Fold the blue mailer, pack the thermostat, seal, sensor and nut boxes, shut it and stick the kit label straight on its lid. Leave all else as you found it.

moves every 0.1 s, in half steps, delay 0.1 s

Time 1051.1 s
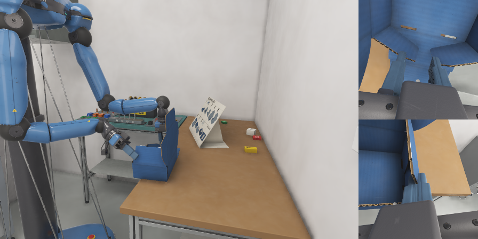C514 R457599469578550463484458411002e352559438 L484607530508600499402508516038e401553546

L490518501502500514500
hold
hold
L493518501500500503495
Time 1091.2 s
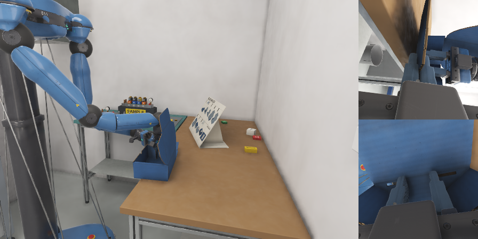C514 R478623524503597524599500485036e407554471 L471617551573518434495405470006e368572552

L499478490526502493500
L499478490524502495500
L499480490526500496500
L499482490523500496500
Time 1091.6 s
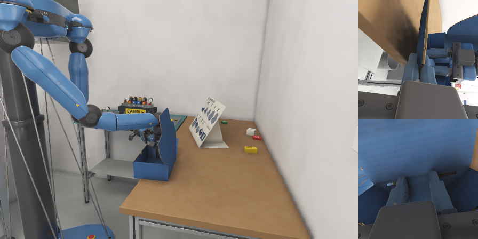C514 R478623524503597524599500485036e407554471 L470612549574528439492413451006e362572548

L499486490520500496500
R500512497501500502500 L501490492520502496500
R499512498501500504500 L500492494520502496500
R499510498500502506500 L500494494524500495500
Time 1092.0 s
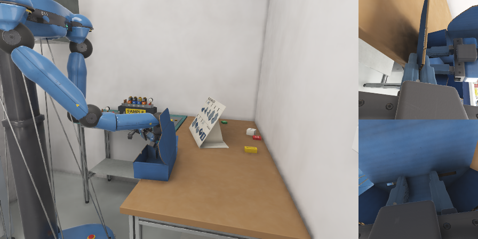C514 R478623524503597524599501485035e407554471 L470609548574536444490423437006e357571546

R497510497501502507500 L500496494529500494500
R497510497502500509500 L500496494532500494500
R497510497501500510500 L502496496532500494500
R499510496501500510500 L500498494530500495500
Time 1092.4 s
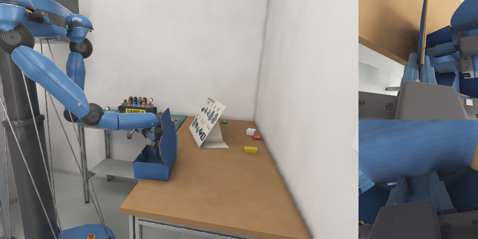C514 R478622524499597525599505485036e409552471 L470608547576544453487439422006e352570546

R499510496502500509500 L502498493530500495500
R497510497502500509500 L501498492533500495500
R497512497501500510500 L501498492533500495500
R499512498499500508500 L502500493530500495500
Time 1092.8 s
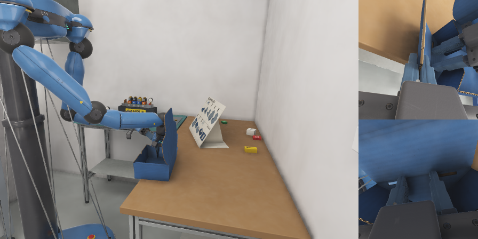C514 R478622523494596526598510485036e412550472 L470608546578552465485460409006e347569546

R497512497501500507500 L500502494530502495500
L500500494527502495500
R497512497500500506500 L502500496523500496500
L500500497513500497500
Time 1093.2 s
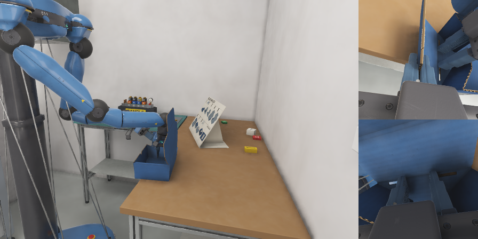C514 R478622523491596526598513485035e414548473 L470607545580555476484481403006e344569549

hold
hold
R496512498501500504500 L502502499509500498500
L502502496520500496500
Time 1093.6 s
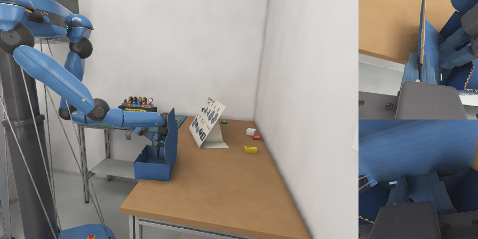C514 R478622523490596526598514485035e415547473 L470607544580556478483486402006e343569550

R496512498500500506500 L500500494527500495500
R496512498501500507500 L501500492530500495500
L499502493530500495500
R496512498 L499502493530502495500
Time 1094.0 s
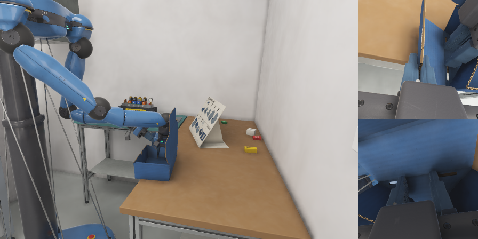C514 R478622523488596527598516485035e416546473 L469607543582556491484507402006e342568553

L500504494532502494500
L500504494532500494500
L499500493530500495500
L501498492530502495500
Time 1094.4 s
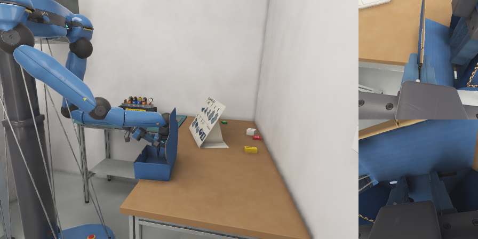C514 R478622523488596527598516485035e416546473 L469607542584554504485531406006e342568558

L499498493526502496500
L498496491519500497500
L498494491
L498492491500502500500
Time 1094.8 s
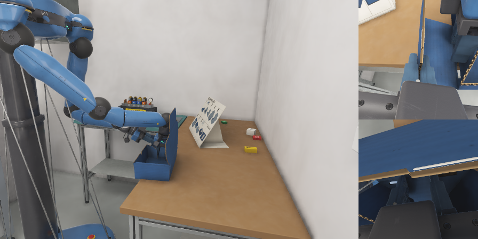C514 R478622523488596527598517485035e416546473 L469606540586550513485547413006e345568561

L498490491494502500500
L498492491492500499500
L499492493490500501500
L498494494491502502500
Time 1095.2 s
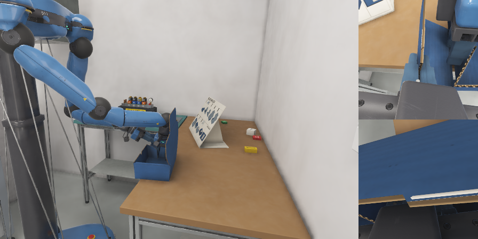C514 R478622523488596527598517485035e416546473 L469604538586551510485543411006e345568562

L499498498494502502500
hold
hold
L499500498500500500500
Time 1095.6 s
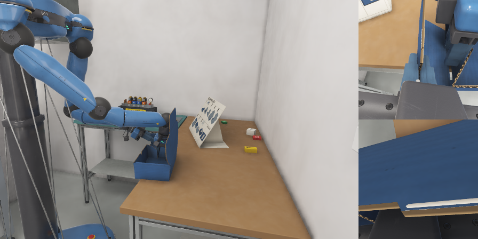C514 R478622523488596527598517485035e416546473 L469603538585552508484540410006e344568561

hold
hold
R493502498
R490492498500500503465
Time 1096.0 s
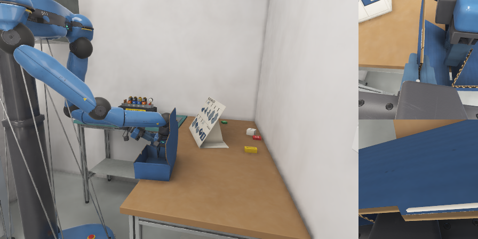C514 R478622523488596526598517485036e416546473 L469603538585552508484540410006e344568561

R493492498
R497496500
hold
hold
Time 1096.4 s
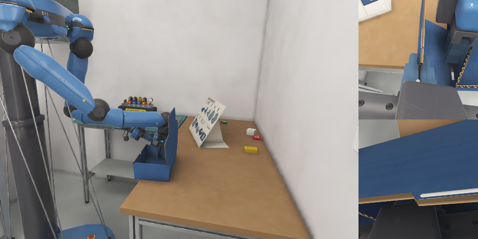C514 R477621523487596526597518485009e415547473 L469603537585552508484539409006e344568561

hold
R500500497
R497500490
R495502478
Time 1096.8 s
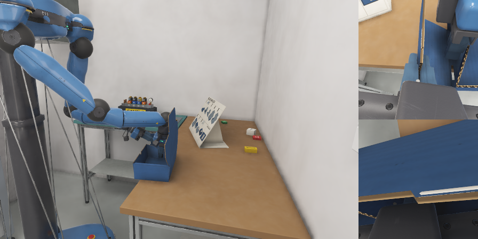C514 R477621523487596526597518485000e415547472 L469603538585552508484539409006e344568561

R490504464
R488504452500500500514
R491504450500500497507
R494502453500500497520
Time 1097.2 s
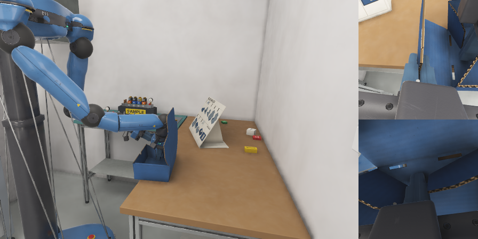C514 R475621514487596526597517485000e411552468 L469603538585552508484539409006e344568561

R496500453499500496500
R499498450499500493536
R500502448498500491500
R500500448497500487540
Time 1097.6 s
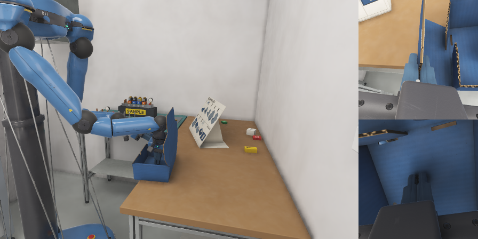C514 R475621503492596526598513485008e405558462 L469603538585552508484539409006e344568561

R505500448497500484540
R508500451498500486527
R504502462498500491500
R501506473498500494500
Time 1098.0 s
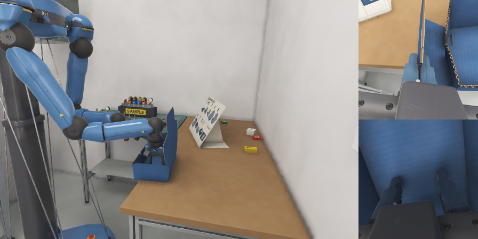C514 R475621492502597525599502485056e398562456 L469603537585552508484539409006e344568561

R501510486
R499512496
R500512500
R502514499
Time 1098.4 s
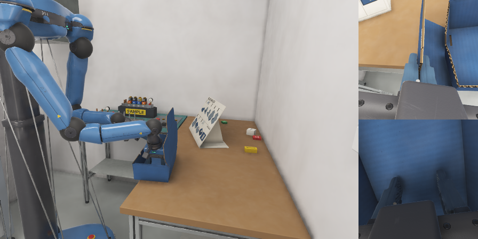C514 R475622490504597524599500485056e396564455 L469604537585552507484539409006e344568561

R502514499
hold
hold
L500494500504500499500
L500492497507500499500
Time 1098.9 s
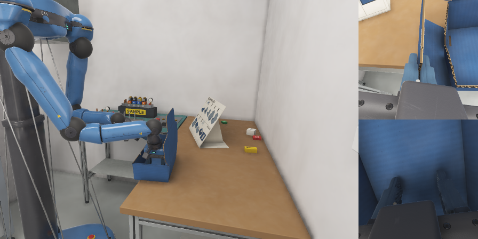C514 R476622490503597524599500485056e397563455 L469604537585552507484539409006e344568561

L500488494507500499500
L499484490507500499500
L498484486507500499500
L498484483507500499500
